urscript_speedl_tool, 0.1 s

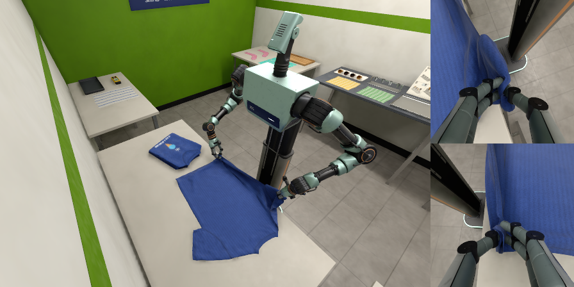R 26 1033 1018, 33 87 -37, -75 0 -66, 0, tips 0 -4 145, 12 5 148, -12 4 146. L 387 1001 662, -9 92 37, 97 0 24, 0, tips 0 7 146, 12 -6 148, -12 -6 147. Base. Camera 1895, 0 67 75, 100 0 0

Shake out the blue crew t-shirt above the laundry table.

speedl(in_tool([0.002, -0.004, -0.003, 0.00, 0.00, 0.00]), a=5) # right
rq_move(254) # right
set_thumb([0.000, 0.000, 0.000]) # right
set_index([0.000, 0.000, 0.000]) # right
set_middle([0.000, 0.000, 0.000]) # right
speedl(in_tool([0.007, 0.049, 0.045, -0.11, 0.03, 0.18]), a=5) # left
rq_move(255) # left
set_thumb([0.000, 0.000, 0.000]) # left
set_index([0.000, 0.000, 0.000]) # left
set_middle([0.000, 0.000, 0.000]) # left
set_base([0.000, 0.000, 0.00])
